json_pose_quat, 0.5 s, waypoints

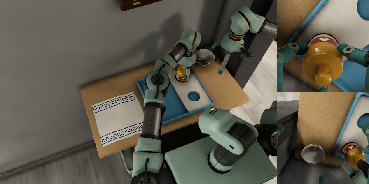R 456 -339 199, 6 -2 -100, 26 97 0, 142, tips 0 -82 147, 71 41 147, -71 41 147. L 544 -187 75, 4 -3 -100, -96 26 -5, 63, tips 0 38 146, 32 -18 146, -38 -21 146. Base. Camera -74 246 1006, 53 -15 -84, -35 -94 -5
{"right": {"position": [0.456, -0.339, 0.199], "rotation": [0.033, 0.132, 0.991, -0.005], "gripper": 0.142, "thumb": [0.000, -0.082, 0.147], "index": [0.071, 0.041, 0.147], "middle": [-0.071, 0.041, 0.147]}, "left": {"position": [0.544, -0.187, 0.075], "rotation": [0.007, -0.607, 0.794, -0.026], "gripper": 0.063, "thumb": [0.000, 0.038, 0.146], "index": [0.032, -0.018, 0.146], "middle": [-0.038, -0.021, 0.146]}, "base": [0.000, 0.000, 0.000]}

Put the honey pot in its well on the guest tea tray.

{"left": {"position": [0.545, -0.187, 0.067], "rotation": [0.008, -0.607, 0.794, -0.026], "gripper": 0.048, "thumb": [-0.001, 0.020, 0.141], "index": [0.009, -0.008, 0.138], "middle": [-0.008, -0.004, 0.134]}}
